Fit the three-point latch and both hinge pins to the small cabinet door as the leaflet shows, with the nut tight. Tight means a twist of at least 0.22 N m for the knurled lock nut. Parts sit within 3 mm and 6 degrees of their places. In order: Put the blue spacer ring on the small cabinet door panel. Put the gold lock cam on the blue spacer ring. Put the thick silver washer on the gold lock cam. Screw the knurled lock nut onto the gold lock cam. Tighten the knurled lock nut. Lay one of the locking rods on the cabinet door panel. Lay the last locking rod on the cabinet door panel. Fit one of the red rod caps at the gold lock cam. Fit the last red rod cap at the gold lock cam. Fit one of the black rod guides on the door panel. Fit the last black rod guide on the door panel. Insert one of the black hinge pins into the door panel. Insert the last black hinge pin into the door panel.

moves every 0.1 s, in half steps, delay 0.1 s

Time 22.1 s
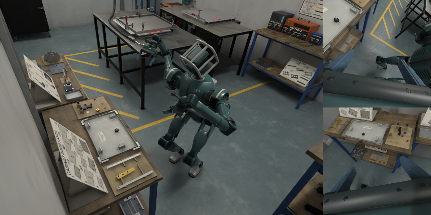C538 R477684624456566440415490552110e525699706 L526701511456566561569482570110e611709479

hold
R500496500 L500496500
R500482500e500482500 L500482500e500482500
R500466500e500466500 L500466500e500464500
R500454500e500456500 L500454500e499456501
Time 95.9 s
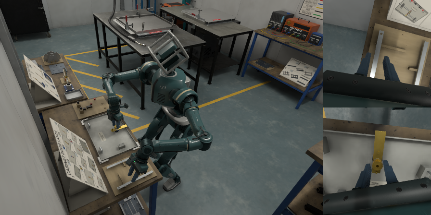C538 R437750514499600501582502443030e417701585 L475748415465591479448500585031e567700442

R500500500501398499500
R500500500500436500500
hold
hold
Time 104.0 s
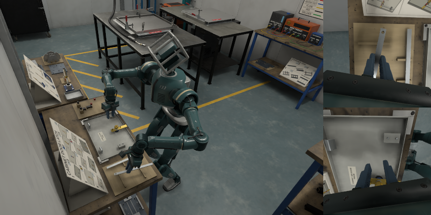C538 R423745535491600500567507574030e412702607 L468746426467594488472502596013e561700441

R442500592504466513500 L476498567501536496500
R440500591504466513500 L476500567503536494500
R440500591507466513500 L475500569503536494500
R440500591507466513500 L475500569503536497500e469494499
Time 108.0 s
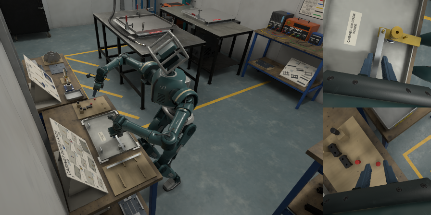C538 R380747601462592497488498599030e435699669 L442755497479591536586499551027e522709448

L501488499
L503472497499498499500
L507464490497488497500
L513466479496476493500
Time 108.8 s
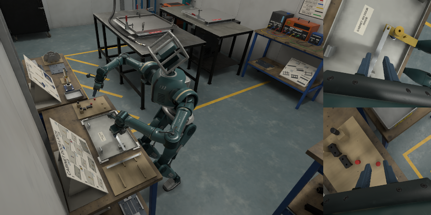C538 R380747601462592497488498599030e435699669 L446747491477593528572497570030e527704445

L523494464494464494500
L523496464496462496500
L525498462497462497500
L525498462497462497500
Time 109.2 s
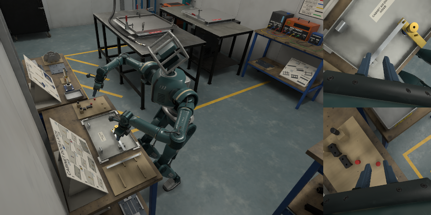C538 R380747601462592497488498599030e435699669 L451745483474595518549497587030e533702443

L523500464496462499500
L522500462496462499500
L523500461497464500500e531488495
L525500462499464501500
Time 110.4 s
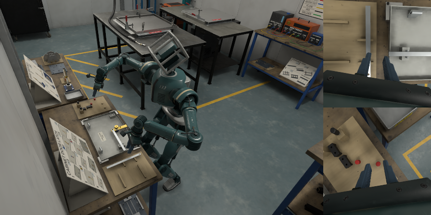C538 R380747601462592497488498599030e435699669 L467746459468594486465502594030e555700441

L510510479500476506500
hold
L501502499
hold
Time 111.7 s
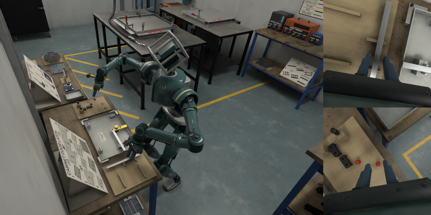C538 R380747601462592497488498599030e435699669 L467757453466592480449500586030e557704441

hold
L500498500500500500470
hold
L500500500
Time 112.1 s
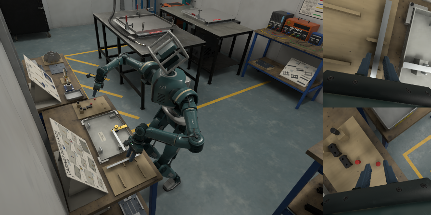C538 R380747601462592497488498599030e435699669 L468757453467592480449500586028e557704441

hold
hold
hold
L500498500
L500480500500502500500
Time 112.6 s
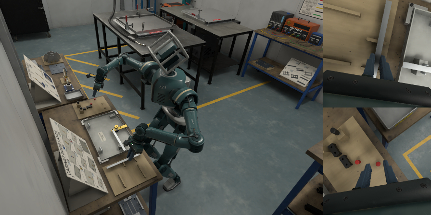C538 R380747601462592497488498599030e435699669 L468757453467592480449500586013e557704441

L499458504499506499500
L494444517499516496500e484474498
L487444532500528492500
L479456548502534490500
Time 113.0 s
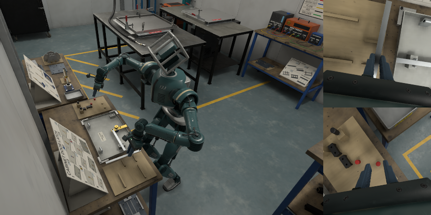C538 R380747601462592497488498599030e435699669 L467748456467593483457502590013e556701441

L476470559502536493500
L475482566500536494500
L475490569502536493500
L475496569503536494500
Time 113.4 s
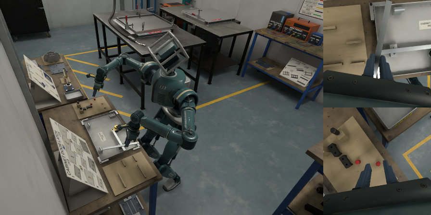C538 R380747601462592497488498599030e435700669 L462742469470595492483503599013e547698441

L473498567503536497500
L473500567503536497500
L473500567503536497500
L475500569501536499500
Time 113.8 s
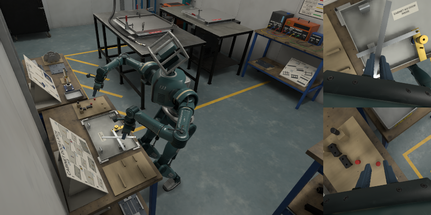C538 R380747601462592497488498599030e435700669 L456742484472596502511501599013e536698442

L475500569503536500500e450496515
L475500569504534501500
L473500567504534501500
L475500569504536501500
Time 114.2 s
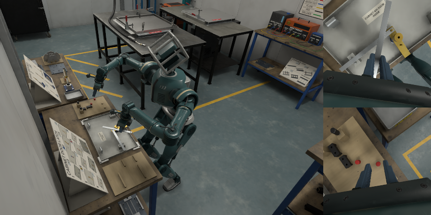C538 R380747601462592497488498599030e435699669 L450742499474596512537499593013e524698446

L475498569503536503500
L475500569504536504500
L475500569504536504500
L473502567504534504500
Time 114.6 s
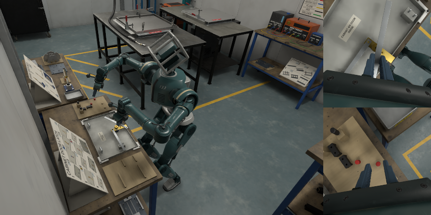C538 R380747601462592497488498599030e435699669 L444742514477595521561497579013e513700451

L475504566504534507500
L476512565505536509500
L478520560505534509500
L485530542504526507500
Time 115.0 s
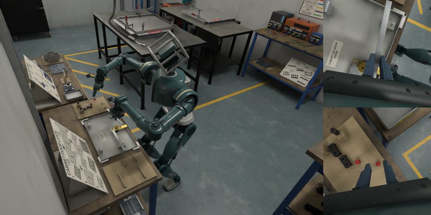C538 R380747601462592497488498599030e435699669 L439744528480593530580498560013e503702458

L493534521504516504500
L497526506501508501500
L499512501
hold
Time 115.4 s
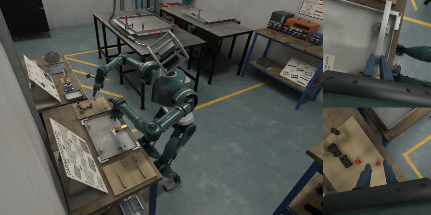C538 R380747601462592497488498599030e435699669 L437750532481592534586499550013e501707461

hold
hold
L500506500
L501514499
L500516497
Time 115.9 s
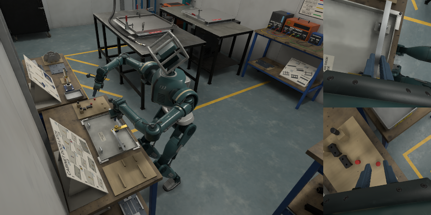C538 R380747601462592497488498599030e435699669 L437751532481592534586499551013e500707461

L499516499501500501500
L500518500
L501516501
hold
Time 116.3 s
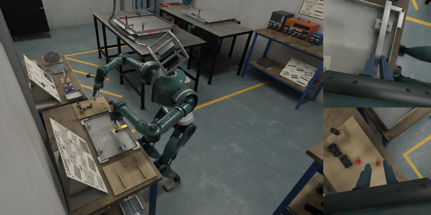C538 R380747601462592497488498599030e435699669 L437755532480592534586500551013e501710461

hold
hold
R499512499 L500504500500500500510
R497526500 L500504500500500500508
R494538500
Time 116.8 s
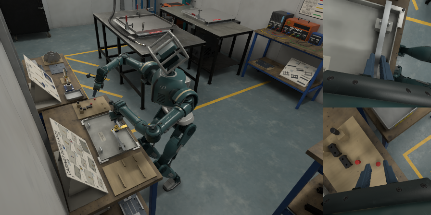C538 R380748601462592497488498599030e435699669 L437755532480592534586500551016e501710461

R494540500
R496536499
R496526499
R497514500
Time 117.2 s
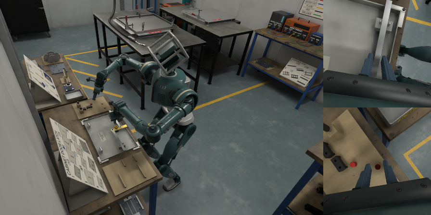C538 R379756600462592497488498599030e434701669 L437756532480592534586500551021e501710461

hold
hold
R500500500500498500470 L500500500500500500509
hold
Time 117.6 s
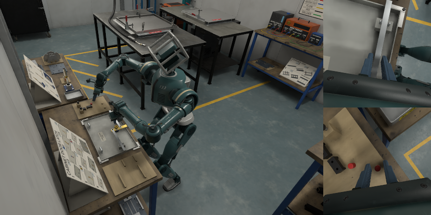C538 R379758600462592497488498599030e434701668 L437756532480592534586500551021e501710461

hold
hold
hold
hold
R500496500 L500496500
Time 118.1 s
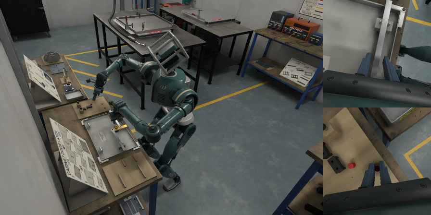C538 R379758600462592497487498599013e434701669 L437756532480592534586500551030e501710461

R501480499 L500480497
R506460492 L504462490499496499500
R519448468499494499500 L516452465497486497500
R532446441500486497500 L527450438497478497500
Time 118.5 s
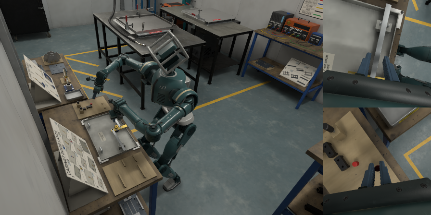C538 R380752599462592496487499599013e434701668 L438750531480592533585500553030e502708460

R544462422501482499500 L533458419499474496500
R550480413501484499500 L536472410499472496500e569476453
R551492409500484500500 L536480407497472497500
R551498409499484499500 L539486407497472497500
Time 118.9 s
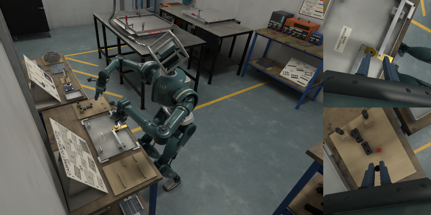C538 R389744581464593492475498597013e427700660 L445742513476593527572499569030e513702451

R553502410500482497500 L539488407497470497500
R551500409501482499500e460504427 L536484407497470497500
R551500409500484500500e463502416 L537484406499472499500
R551500409500484500500e469504416 L537486406499472499500e577488479
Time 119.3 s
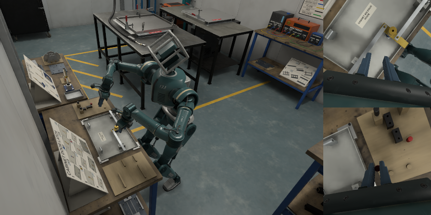C538 R401745561466593488462498593013e418702645 L453739492472594520555499583030e530700444

R551500409499484499500e475504416 L539486407499472499500
R553502410497484500500e482502409 L539484407499472501500
R553502410499482501500 L539486407499470501500
R551500409499482501500 L537486406499470501500
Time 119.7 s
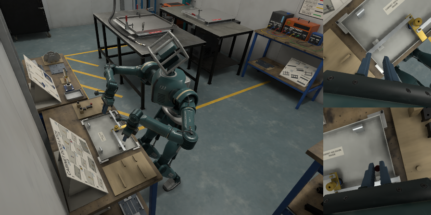C538 R412745541467593483451499587013e413702625 L462735472468594513536500593030e547698441

R551502409500484500500 L537488406500472503500
R551502409500484500500 L537486406500472503500
R551502412499484501500 L539486407500472503500
R547506419497484503500 L536486413500472503500
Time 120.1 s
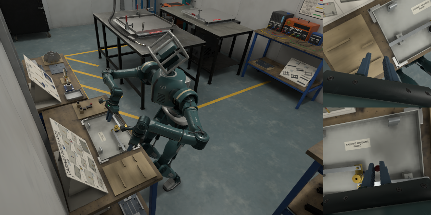C538 R423745521469593480441498580013e412703604 L470732451464593505515500599030e561698441

R535510438497488500500 L530488430500478503500
R521514461497494500500 L522492448500484503500
R509512483 L512496472501490501500
R503508494500498500500 L503498492
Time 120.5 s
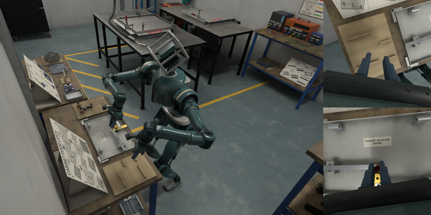C538 R430748510470592476435499576013e415704591 L476730438462592500500500600030e569698443

hold
hold
hold
R500506500
R501512501
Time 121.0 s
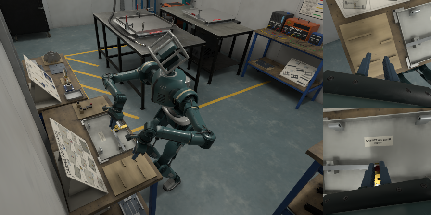C538 R430748509470592476434499576013e416705590 L476730437462592500499499600030e570698443

R500514500
R500512500
R500508500
hold
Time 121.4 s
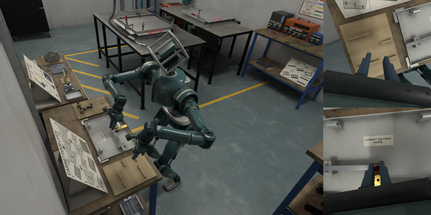C538 R430751509470592476435498576013e416706590 L476730437462592500499499600030e570698443

hold
hold
R500506500
R500512500
R500514500
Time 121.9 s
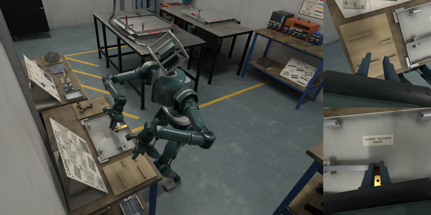C538 R430752509470592476435498576013e416707591 L476730437462592500499499600030e570698443

R500514500
R500516500
R501512499
R501504499
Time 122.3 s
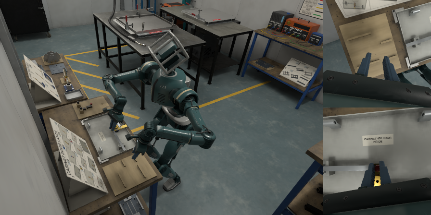C538 R430753510470592476435499576013e416707591 L476730437462592500499499600030e570698443

R501496499
hold
R501494499
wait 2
R501494499500502500517
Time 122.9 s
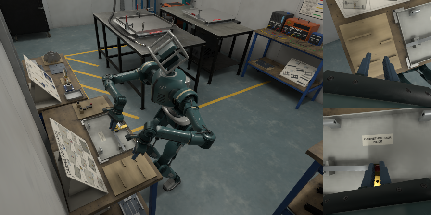C538 R430753509470592476434498576013e416707591 L476730437462593500499499600030e570698443

hold
R501496501500500500500
hold
hold
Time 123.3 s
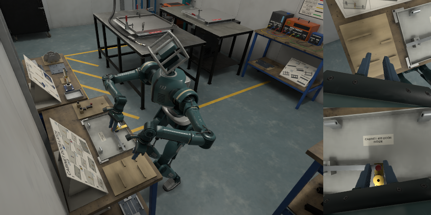C538 R430752509470592476435498576030e416707590 L476730437462592500499499600030e570698443

R500502500
R497492503
R493476510
R481468529500494500500e488480537
R464472557501484499500e480482577
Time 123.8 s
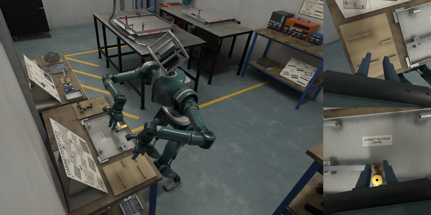C538 R430749510470592476435498576030e415705591 L476730437462592500499499600030e570698443

R450482578501478499500e481488604
R446490585501476499500
R445496584501474499500
R445500584501476499500
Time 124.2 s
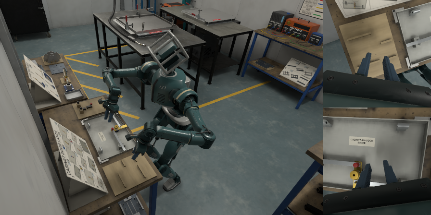C538 R420745526475593473424499565030e412703611 L476730437462592500499499600030e570698443

R445500584501476499500
R445500584501476499500
R445500584500476500500
R443500585500476500500
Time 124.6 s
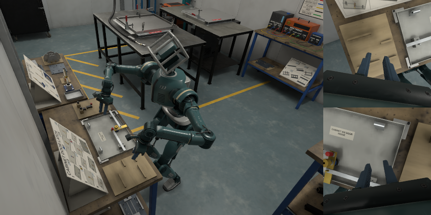C538 R408745544482593470413499550030e415703635 L476730437462592500499499600030e570698443

R442500584500476500500
R443500582500476500500
R445500584499476501500
R442500584499474501500
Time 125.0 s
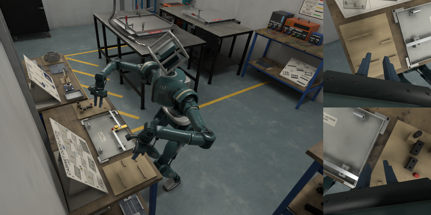C538 R396745563488593467406500534030e422703653 L476730437462592500499499600030e570698443

R443502582499476501500
R445504581499476501500
R453508567499480501500
R467514543499486501500
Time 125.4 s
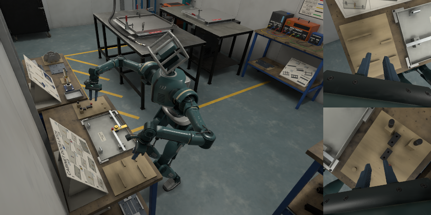C538 R383745581494593463401500516030e429702663 L476730437462592500499499600030e570698443

R480514522499490501500
hold
hold
hold
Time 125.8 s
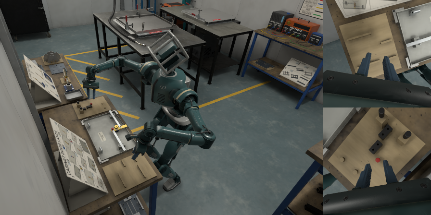C538 R378748587497592461400500508030e430702664 L476730437462592500499499600030e570698443

R500512494
R497526489e494498494
R497536486
R496536484
